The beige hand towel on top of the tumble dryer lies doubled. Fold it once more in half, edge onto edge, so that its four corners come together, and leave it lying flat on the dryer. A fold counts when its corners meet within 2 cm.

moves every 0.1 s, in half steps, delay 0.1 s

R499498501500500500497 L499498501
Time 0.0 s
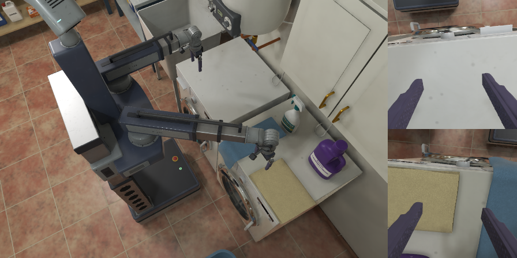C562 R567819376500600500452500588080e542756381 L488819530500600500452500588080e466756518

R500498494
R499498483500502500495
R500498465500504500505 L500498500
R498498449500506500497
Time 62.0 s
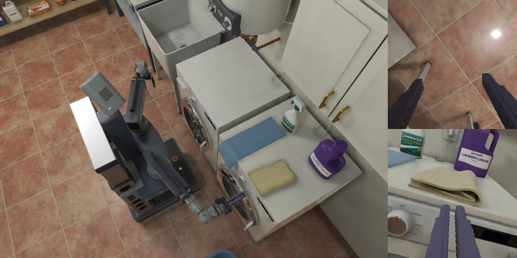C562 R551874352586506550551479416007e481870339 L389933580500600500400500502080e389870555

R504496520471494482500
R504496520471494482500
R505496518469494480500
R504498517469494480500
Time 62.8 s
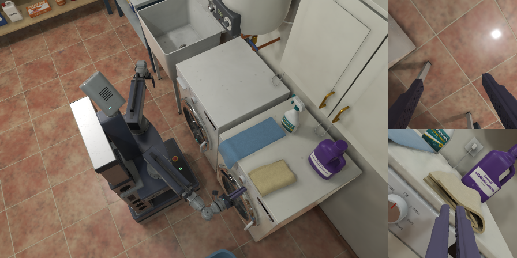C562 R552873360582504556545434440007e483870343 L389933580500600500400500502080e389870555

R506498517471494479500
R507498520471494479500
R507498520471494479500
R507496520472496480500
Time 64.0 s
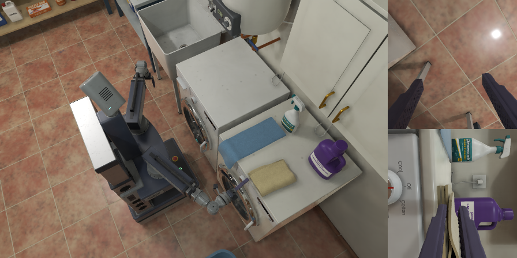C562 R557872372577503563507400496015e490870348 L389933580500600500400500502080e389870555

R505498510488498489500
hold
hold
hold
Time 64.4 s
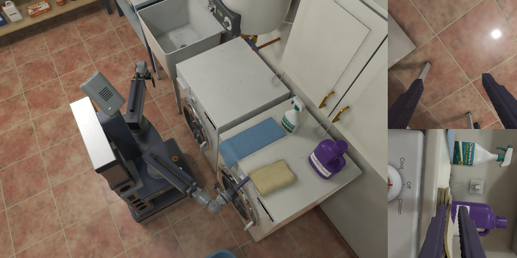C562 R558872373577503564502400502015e490870349 L389933580500600500400500502080e389870555

R504500501
R507500504
R510500504
R509500502
R507500504500500500500
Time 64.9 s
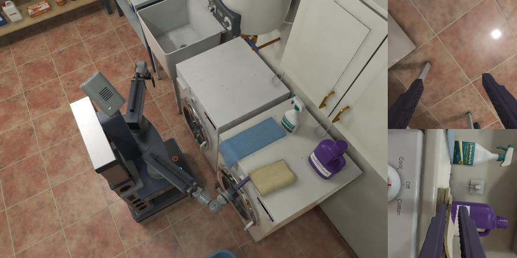C562 R559872374577503564502400502015e492870349 L389933580500600500400500502080e389870555

R507500504
R507500504
R507500504
R506500505
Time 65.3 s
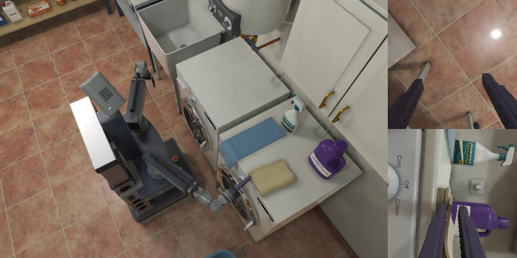C562 R560872374577503564502400502015e493870350 L389933580500600500400500502080e389870555

R506498505
R506498503
R504498501
R504500501
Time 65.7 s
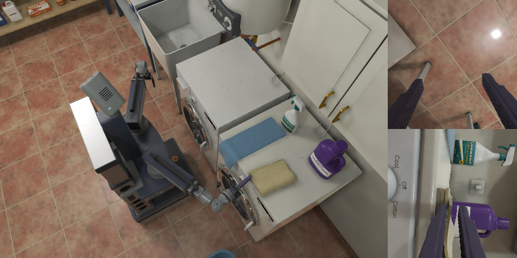C562 R561872375577503564502400502015e494870350 L389933580500600500400500502080e389870555

R501500501500500500497
R501500501
hold
hold
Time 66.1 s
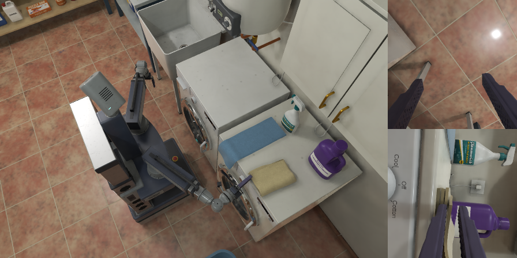C562 R562872375577503564502400502014e494870350 L389933580500600500400500502080e389870555

R500498500500500500497
hold
R500500500500500500497
hold
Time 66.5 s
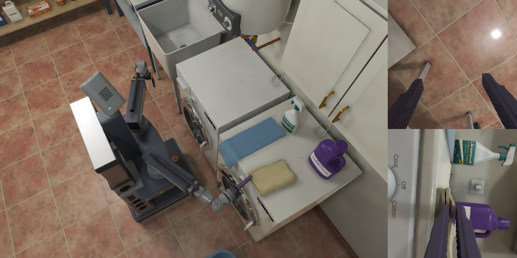C562 R562872375577503564502400502005e494870350 L389933580500600500400500502080e389870555

hold
hold
R501498501500500500497
hold
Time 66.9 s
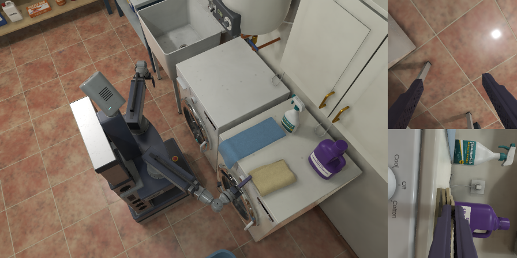C562 R562872375577503564502400502003e494870350 L389933580500600500400500502080e389870555

hold
R500500500500500500507
hold
hold
hold
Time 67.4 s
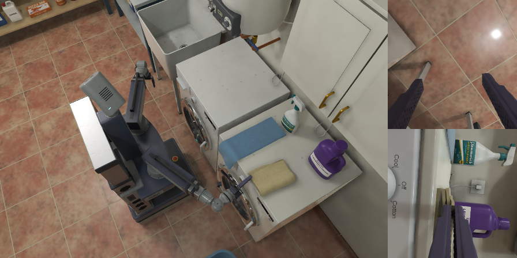C562 R562872375577503564502400502003e494870350 L389933580500600500400500502080e389870555

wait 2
R501498501
R500498503
R499498507
R498498509
R498500509
R497500506
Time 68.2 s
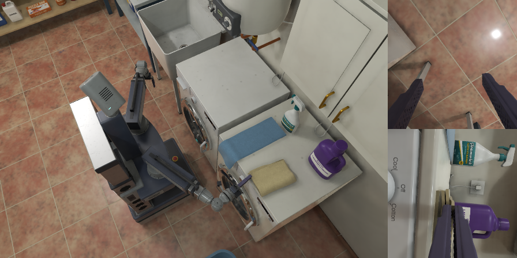C562 R561872376577503564502400502003e493870351 L389933580500600500400500502080e389870555

R499498507
R499498507
R500498508
R499500507
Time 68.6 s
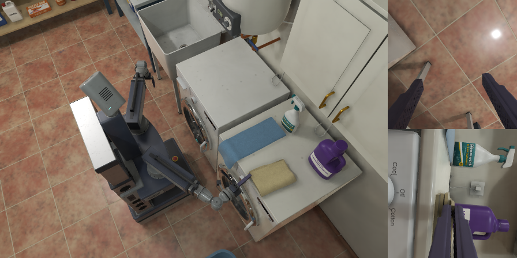C562 R561872378577503564502400502003e493870353 L389933580500600500400500502080e389870555

R499500507
R499498507
R500498506
R500500506
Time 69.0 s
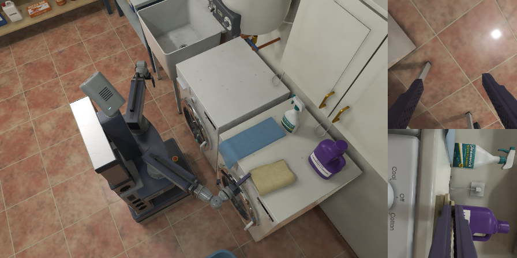C562 R561872379577503564502400502003e492870354 L389933580500600500400500502080e389870555

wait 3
R500500500
R500502500499500501500
hold
R500502500499500501515
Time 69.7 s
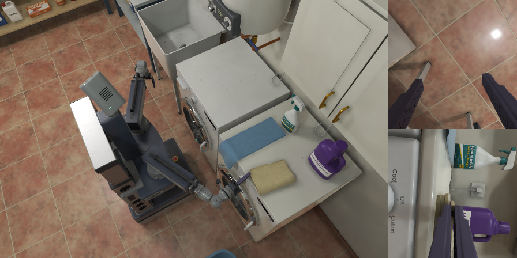C562 R560873380577503564503400502003e492870354 L389933580500600500400500502080e389870555

R501502501499500501506
hold
hold
R500500500500500500497
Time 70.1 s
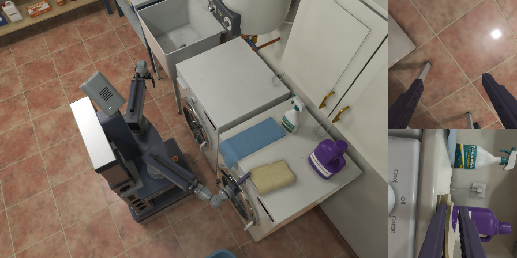C562 R560873380577504564503400502013e492870354 L389933580500600500400500502080e389870555

hold
hold
hold
R500500500500500500497
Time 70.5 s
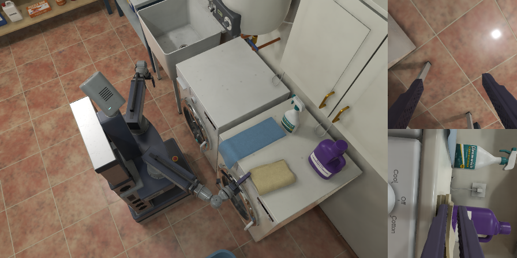C562 R560873380577504564503400502013e492870354 L389933580500600500400500502080e389870555

hold
hold
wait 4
R497500497500498500500
R496500496
